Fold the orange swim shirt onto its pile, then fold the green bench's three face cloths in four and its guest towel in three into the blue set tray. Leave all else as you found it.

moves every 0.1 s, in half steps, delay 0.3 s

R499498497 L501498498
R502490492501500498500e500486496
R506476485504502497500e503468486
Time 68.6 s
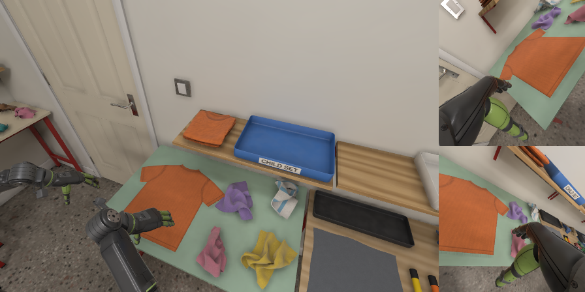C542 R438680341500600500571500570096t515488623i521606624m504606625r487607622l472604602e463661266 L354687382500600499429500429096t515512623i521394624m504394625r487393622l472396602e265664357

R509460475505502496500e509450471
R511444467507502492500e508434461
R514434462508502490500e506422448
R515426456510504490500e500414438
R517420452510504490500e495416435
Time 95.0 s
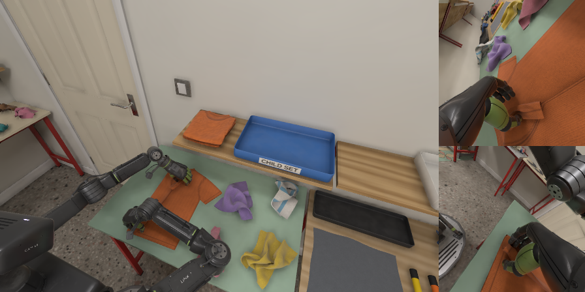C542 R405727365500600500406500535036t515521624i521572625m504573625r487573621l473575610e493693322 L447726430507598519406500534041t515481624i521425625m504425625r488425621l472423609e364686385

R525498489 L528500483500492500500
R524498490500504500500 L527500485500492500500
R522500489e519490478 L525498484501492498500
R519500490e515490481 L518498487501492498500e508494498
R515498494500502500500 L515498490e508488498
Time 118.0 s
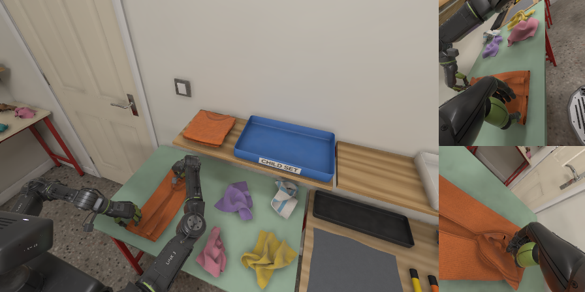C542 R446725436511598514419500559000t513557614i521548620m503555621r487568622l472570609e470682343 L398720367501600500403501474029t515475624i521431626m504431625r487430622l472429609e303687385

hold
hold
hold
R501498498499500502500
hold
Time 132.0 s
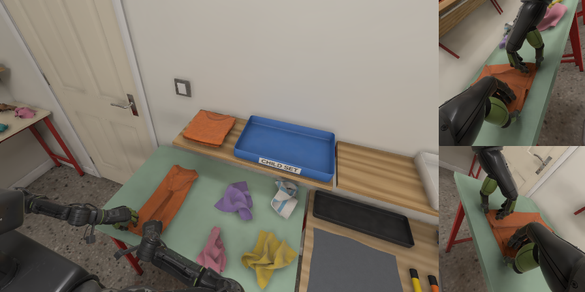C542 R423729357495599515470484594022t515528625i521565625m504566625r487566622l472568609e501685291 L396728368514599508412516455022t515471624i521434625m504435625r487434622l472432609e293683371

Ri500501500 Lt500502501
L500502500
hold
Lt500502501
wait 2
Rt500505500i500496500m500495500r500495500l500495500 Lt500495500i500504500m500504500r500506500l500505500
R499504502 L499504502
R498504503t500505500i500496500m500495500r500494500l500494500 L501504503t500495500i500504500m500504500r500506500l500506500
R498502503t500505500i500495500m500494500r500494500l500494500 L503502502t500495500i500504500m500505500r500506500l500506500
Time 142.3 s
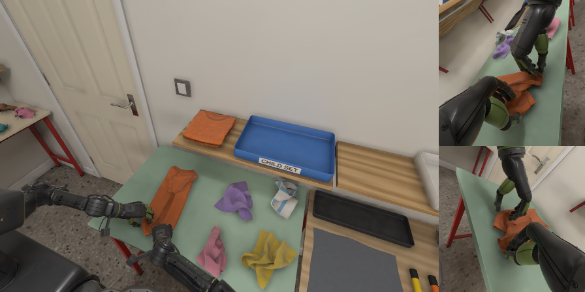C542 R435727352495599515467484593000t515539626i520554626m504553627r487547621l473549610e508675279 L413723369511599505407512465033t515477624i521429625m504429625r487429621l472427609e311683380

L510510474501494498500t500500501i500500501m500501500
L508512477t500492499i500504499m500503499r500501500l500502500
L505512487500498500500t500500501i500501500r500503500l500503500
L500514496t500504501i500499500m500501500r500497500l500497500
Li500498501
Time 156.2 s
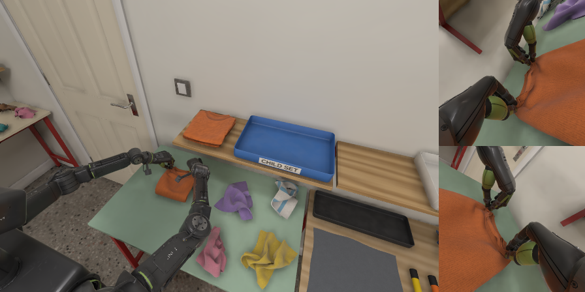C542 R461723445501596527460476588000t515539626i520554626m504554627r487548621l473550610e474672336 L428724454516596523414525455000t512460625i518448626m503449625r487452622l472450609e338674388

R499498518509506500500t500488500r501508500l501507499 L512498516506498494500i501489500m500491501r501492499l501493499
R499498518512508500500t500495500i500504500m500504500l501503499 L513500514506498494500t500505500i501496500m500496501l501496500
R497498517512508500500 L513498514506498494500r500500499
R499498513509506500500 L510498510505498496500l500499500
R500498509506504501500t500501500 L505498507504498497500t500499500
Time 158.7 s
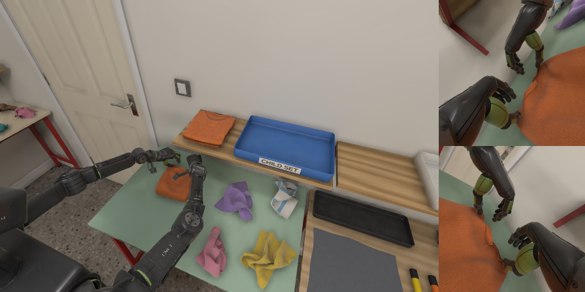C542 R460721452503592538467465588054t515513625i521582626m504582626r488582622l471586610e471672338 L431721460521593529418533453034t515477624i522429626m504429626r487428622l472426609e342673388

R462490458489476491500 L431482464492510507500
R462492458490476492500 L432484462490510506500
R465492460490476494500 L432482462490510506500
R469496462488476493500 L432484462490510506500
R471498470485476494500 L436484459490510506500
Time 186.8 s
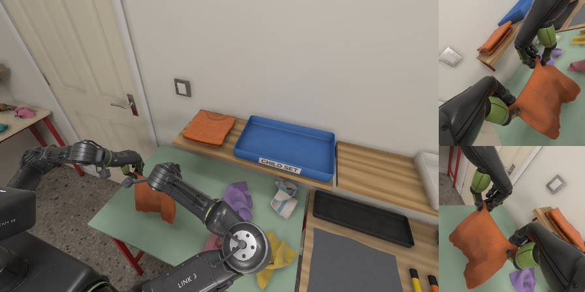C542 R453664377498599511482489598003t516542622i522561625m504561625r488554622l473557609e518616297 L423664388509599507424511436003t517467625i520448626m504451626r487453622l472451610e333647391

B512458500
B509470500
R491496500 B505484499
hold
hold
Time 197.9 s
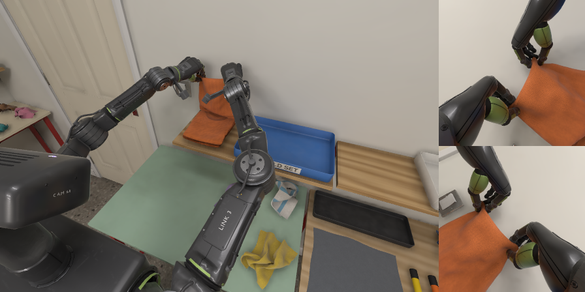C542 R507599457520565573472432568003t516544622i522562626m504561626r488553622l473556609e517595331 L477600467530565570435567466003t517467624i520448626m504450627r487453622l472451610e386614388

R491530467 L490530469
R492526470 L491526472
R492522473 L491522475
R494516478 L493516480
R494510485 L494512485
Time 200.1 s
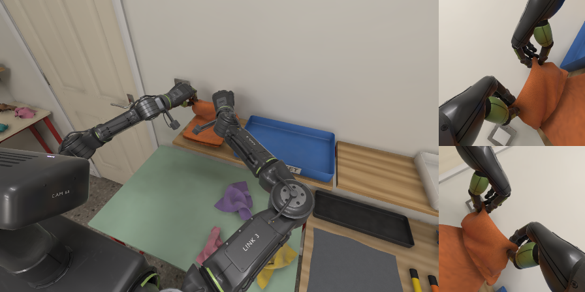C542 R499616436520565573472432568003t516544622i522562626m504561626r488553622l473556609e536607318 L469616446530564570435568466003t517467624i520448626m504450627r487453622l472451610e369630389

R491518467 L491518467
R491518467 L491518467
R491518467 L491518467
R491520467 L490520469
R491520467 L490520469
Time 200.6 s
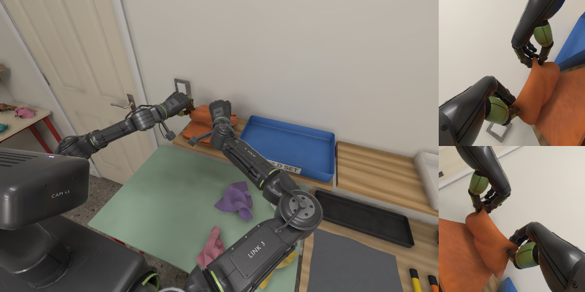C542 R496621427520565573472432568003t516544622i522562626m504561626r488553622l473556609e540612314 L466621438530564570435568466003t517467624i520448626m504450627r487453622l472451610e364634388

R492520468 L490520469
R492522470e510510487 L492520470
R492520473 L492522473
R491516475 L493520476
R493514480 L493514480
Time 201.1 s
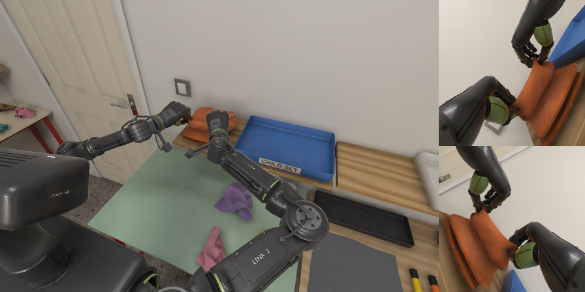C542 R494628419520565573472432568003t516544622i522562626m504561626r488553622l473556609e543616310 L464628429530564570435568466003t517467624i520448626m504450627r487453622l472451610e361639386

R496510486 L494508485
R498504492
L497500496
hold
hold
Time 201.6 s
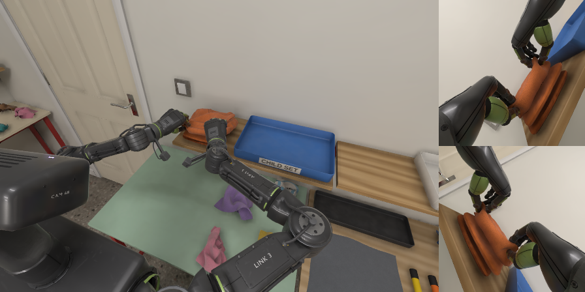C542 R493631415520565573472432568003t516544622i522562626m504561626r488553622l473556609e544618308 L463631426530564570435568466003t517467624i520448626m504450627r487453622l472451610e359642385

R496502495503500499500 L496502495503500499500e498498499
R495508493504500500500 L494506494504500500500
R495510493504500500500 L493510492504500500500
R495508493504498500500 L495510493503500499500
R497504494 L496504495
L497500496
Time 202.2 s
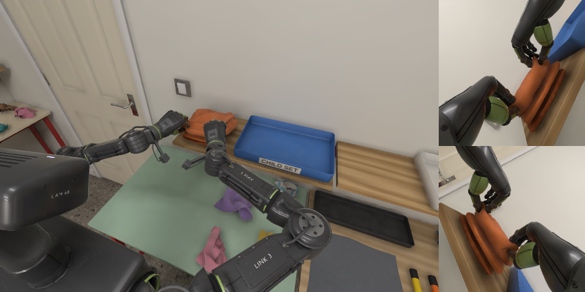C542 R492633415520564574472431567003t516544622i522562626m504561626r488553622l473556609e544621308 L462633425530563572435569467003t517467624i520448626m504450627r487453622l472451610e358643385

R499498497
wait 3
R499498497501502498500t502516492i498484494m501492496r500502500l500502500 Lt501473489i499518492m501508495r500499500l500498500
Rt501502498i499494497m500499498r499509500l499508501 Lt500486495i500505497m500497498r500493500l499492501
R497498496t500485502i499505499m500507499r500513500l500515500 L497498496501500498500t498502499i501491500m500487500r500483500l499485501
R497496496t500479503i500509500m500510500r500515500l500510500 Lt498508501i500487500m501486499r500482500l500484500
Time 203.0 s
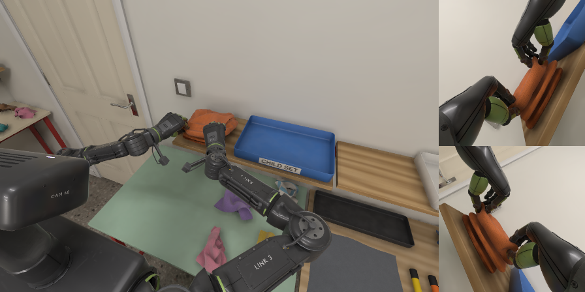C542 R492633414520563575472430566003t516544622i522562626m504561626r488554622l473556609e544622308 L461633425530563572435569467003t517466624i520447626m504450627r487453622l472451610e357644384

Rt499479503i500510500m500510500r500509500l501508499 L497496496t498511501i500485499m501487498l501491499
R497496496t499489501i500506500m500505500r500506500l500506500 L497496496i500491498m501492499r500494500l501493499
Rt500497500i500501500m500501500l500505500 L497496496t500503500i500498499m500497500
Rt500501500 Lt501500500i500502500
Lt500499500
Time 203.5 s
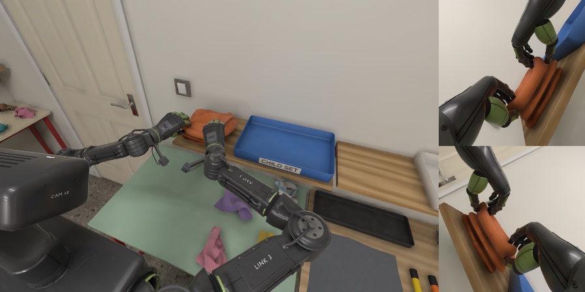C542 R492633414520562575472430566035t515521625i521572625m504572625r487571622l473571609e544622308 L461633424531562572436569468028t515474624i521430625m504432625r487433622l472434610e357644384

Lm500501500
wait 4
L500498496
hold
L500498496
hold
hold
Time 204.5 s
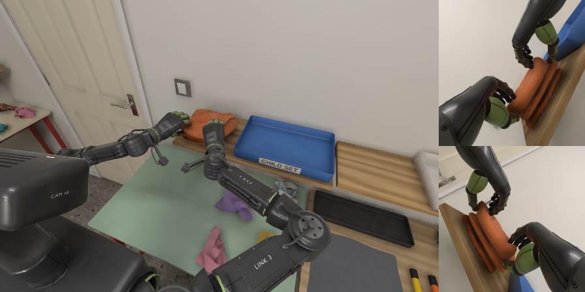C542 R491633414520562575472430566034t515522625i521571625m504571625r488572622l472574609e544622308 L461633424531562572436569468027t515474624i521432625m504433625r487432622l472431609e357644384

R496496486 L495496488
R491494475499500497500 L492494477502502501500
R489492462 L487494465
R486490455497500501500 L483490456500500500500
R483480452494500503500e507474488 L483478452493500501500e496500500
R482468454488500505500 L485468453486500504500e501466510
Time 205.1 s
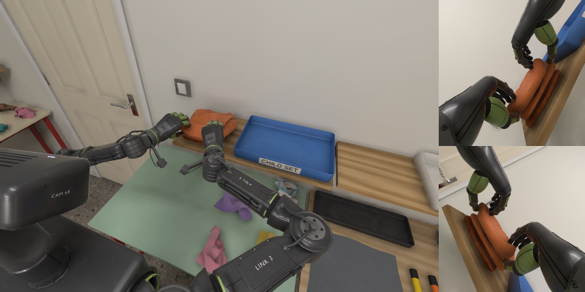C542 R490633409521562575471431566034t515522625i521571625m504571625r488572622l472574609e545621306 L460633420531562572435569469027t515474624i521432625m504433625r487432622l472431609e356644384

R488460456484502507500 L482460458484500505500
R491460458482502508500 L481460464480500503500
R498462462482502513500 L479462472475500500500
R507464467480504519500 L476464482473500499500
R510466469481506522500 L475464488472500496500
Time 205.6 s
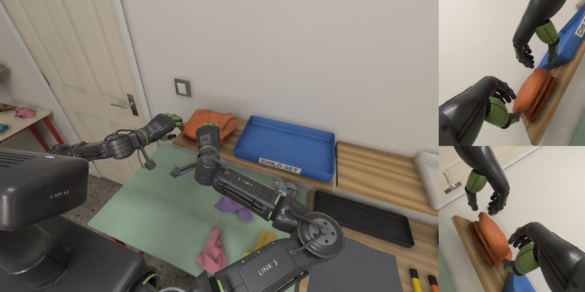C542 R486625397518571568475437573034t515522625i521571625m504571625r488572622l472574609e547612302 L455625409530570564434564461027t515474624i521432625m504433625r487432622l472431609e355637386

R511464472481506522500 L476464489471500495500
R511466472481504522500 L475464488471500495500
R511464472482504520500 L476464486471500495500
R509468471483504518500 L477468487474500497500
R507472474484504516500 L481472489477500496500
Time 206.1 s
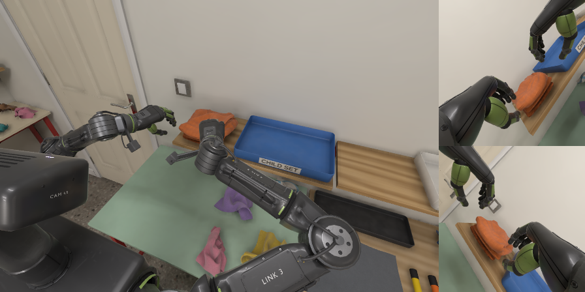C542 R489616388504585552491448585034t515522625i521571625m504571625r488572622l472574609e548605296 L448616404532585541435552444027t515474624i521432625m504433625r487432622l472431609e354629386

R506478481488504514500 L484478491481500496500
R505484487491502509500e499486490 L487484495488500498500
R502490492495502504500 L493490496494500499500
hold
hold
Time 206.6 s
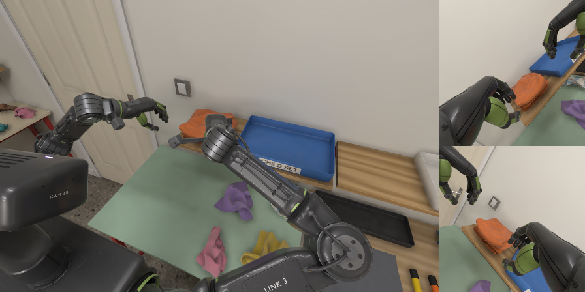C542 R490610383494590543500457590034t515522625i521571625m504571625r488572622l472574609e548601292 L444611402534590526436543436027t515474624i521432625m504433625r487432622l472431609e353625386

R499498497
hold
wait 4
B496499500
B484496500
R499498493 B471493501
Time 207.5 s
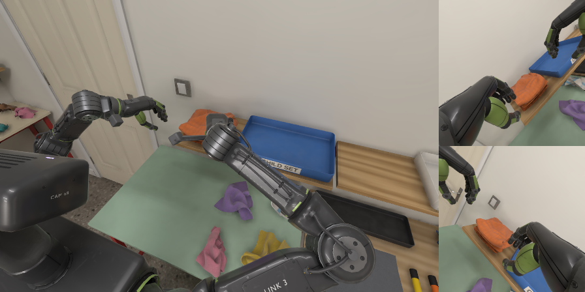C542 R490610383494590542500458591034t515522625i521571625m504571625r488572622l472574609e548601292 L444610402535590526437543435027t515474624i521432625m504433625r487432622l472431609e353625387

B465492501
B471493501
B485496500
R504506518497500501500
hold
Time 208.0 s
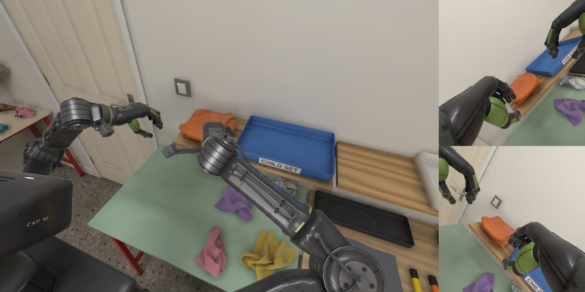C542 R487609367494590543500457590034t515522625i521571625m504571625r488572622l472574609e546600278 L441609386535590527437543436027t515474624i521432625m504433625r487432622l472431609e350625373

hold
hold
hold
hold
hold
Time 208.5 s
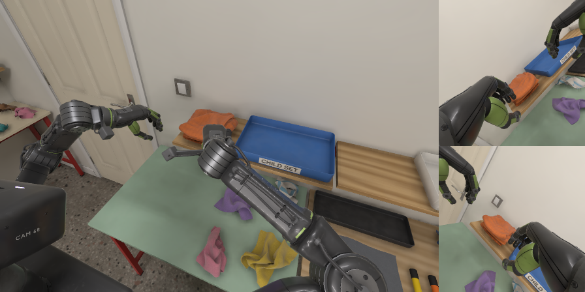C542 R488611371494591541500459591034t515522625i521571625m504571625r488572622l472574609e546601278 L442611390534591525437542435027t515474624i521432625m504433625r487432622l472431609e351625373

hold
hold
R498512495496502500500t500503500i500497500m500497500r500497500l500497500 L503514499498504503500t500499500i500501500r500501500
R499526481494504499500t500506499m500498500 L505528491499510506500t500495499i500503500m500501500
R501546473490506497500t500502500i500499500m500499500 L511544488497516510500t500499500i500501500
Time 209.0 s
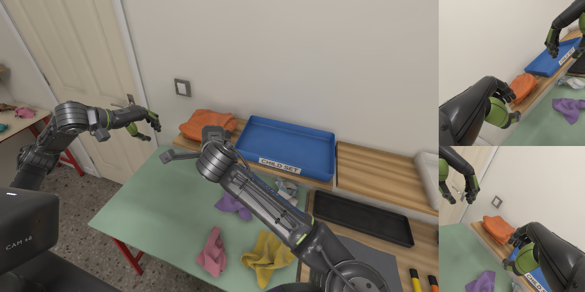C542 R488611369494591542501458591034t515522625i521571625m504571625r488572622l472574609e546601278 L442611388534590525436542435027t515474624i521432625m504433625r487432622l472431609e351625372

R500560470486508497500i500499500m500499500 L516558488494522515500
R501574469481510496500t500499500 L522574489492526518500
R502582467480510495500 L524582490492528518500
R503584465481510496500e504514497 L522584489492528518500
R502584464480512498500 L523582488492530518500
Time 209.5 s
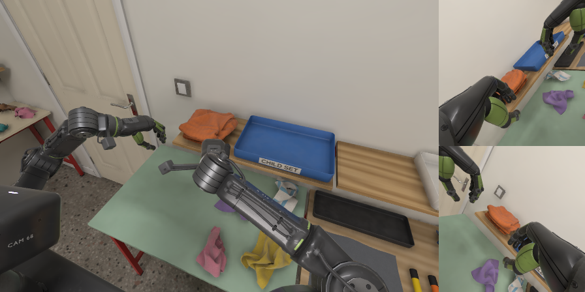C542 R489627361499595530506470595028t515525624i521568625m504569625r488569622l472571609e547604277 L446627385526595515421530447024t515472624i521434625m504434625r487433622l472431609e351631372

R496578466483512497500 L526578487496530516500
R492574470487514499500 L530576487498532512500
R490572474490516501500 L535574487499534511500
R488572477490516501500 L536572488500534509500
R488572477490518501500e492524530 L537570486500534509500
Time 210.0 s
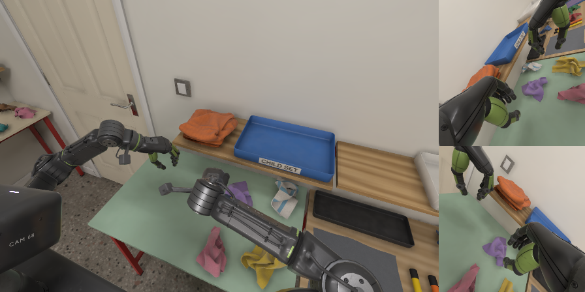C542 R489647353502599516516484597028t515525624i521568625m504569625r488569622l472571609e548609279 L452647382515599506406516469024t515472624i521434625m504434625r487433622l472431609e355640371

R486570476492518502500e490524531 L536570485500534509500
R486570476492516502500e491530529 L536570485501534507500
R488570477492516502500e492534527 L537570486499534506500
R488570477492518502500e488536530 L537572486500534509500
R488572477492518502500e486540529 L536572485500534509500e531514497
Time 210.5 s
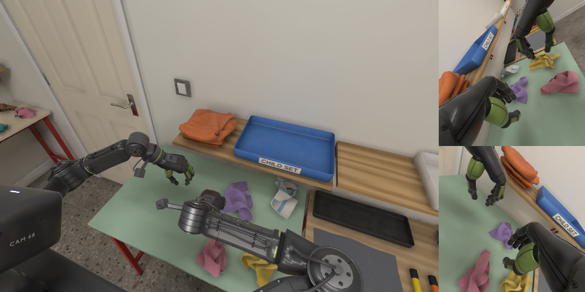C542 R485667347502600507532493594028t515525624i521568625m504569625r488569622l472571609e546616286 L462667378507600502400507500024t515472624i521434625m504434625r487433622l472431609e365648370

R488574477492518502500e484546528 L536574485499534506500e552522493
R485574478495518502500e483550527 L539572487500532504500
R485580482497518501500e478556527 L540582486501530503500
R484584484500516500500e475560525 L539584487502526501500
R484580487500516500500e475558520 L537578486500524500500
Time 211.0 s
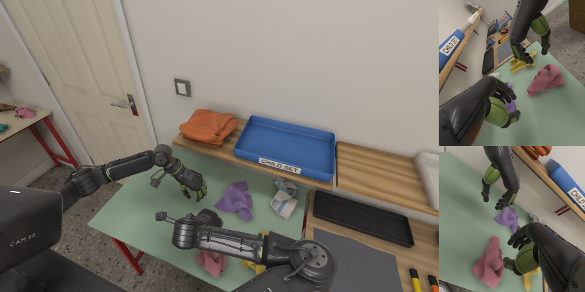C542 R482690340500600500549500587028t515525624i521568625m504569625r488569622l472571609e542628294 L473690375500600499406500534024t515472624i521434625m504434625r487433622l472431609e378653368

R486570488500514500500e473554515 L533570486501522498500
R489554491500512500500e481540510 L524552490501518498500
R490538492500508500500 L516536493501512498500
R494518494 L507518495
hold
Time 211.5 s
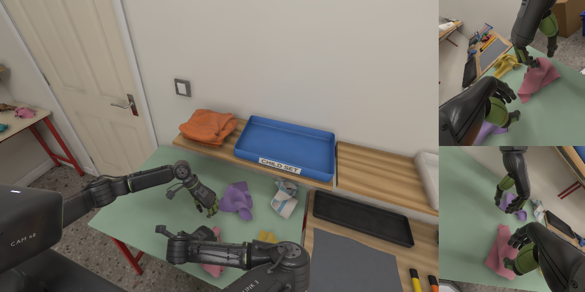C542 R479708338500600500559501581028t515525624i521568625m504569625r488569622l472571609e536642299 L482708372500600499414500551024t515472624i521434625m504434625r487433622l472431609e392659363

L497498501
hold
hold
hold
hold
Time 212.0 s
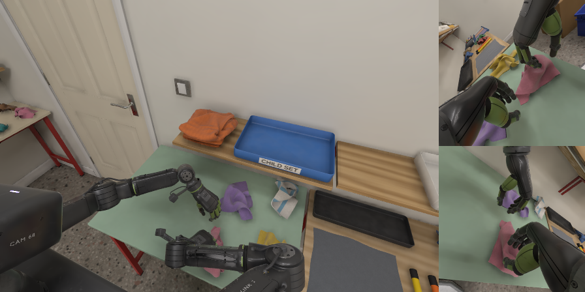C542 R478710337500600500560500580028t515525624i521568625m504569625r488569622l472571609e535644299 L483710372500600500415500553024t515472624i521434625m504434625r487433622l472431609e394660361

R497498501
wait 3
R496504495502508497500 L498506499t500499500i500501500m500501500r500501500l500502500
R495512493505516496500 L504516497499500497500
R494520490505524496500 L507526495497502494500
R495526488506528494500 L509532496495502493500
R493528487507530492500 L510536494495500493500
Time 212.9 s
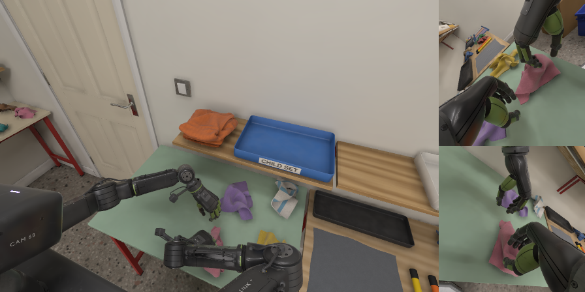C542 R478712337501600501565498576028t515525624i521568625m504569625r488569622l472571609e533647300 L484712372501600499415501553023t515472624i521434625m504434625r487434622l472432609e394661361

R492528489507530492500e464540515 L509536496497500494500
R495530493505520496500e473530508 L506536494498500495500
R498534495501510498500e488522498 L503536495
R497536496e491518495 L508530493
R497532498e493514496 L515524490
